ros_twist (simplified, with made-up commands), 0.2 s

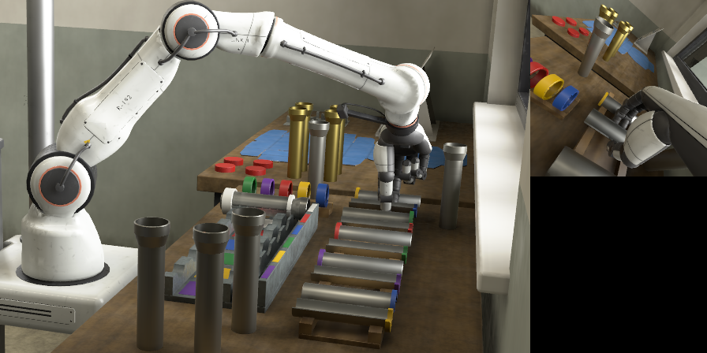R 625 355 34, 0 0 -100, 0 100 0, 36, tips 21 41 176, 33 98 178, 9 98 177, -14 58 82, -30 58 75. Camera 750 -1450 495, -20 95 -23, 97 22 5

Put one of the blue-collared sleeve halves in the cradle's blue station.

twist: {linear: {x: -0.002, y: 0.001, z: 0.002}, angular: {x: 0.00, y: 0.00, z: 0.00}}
gripper: {position: 0.021}
thumb: {thumb_x: 0.000, thumb_y: 0.000, thumb_z: 0.000}
index: {index_x: 0.000, index_y: 0.000, index_z: 0.000}
middle: {middle_x: 0.000, middle_y: 0.000, middle_z: 0.000}
ring: {ring_x: -0.001, ring_y: 0.007, ring_z: 0.000}
little: {little_x: -0.002, little_y: 0.003, little_z: -0.008}
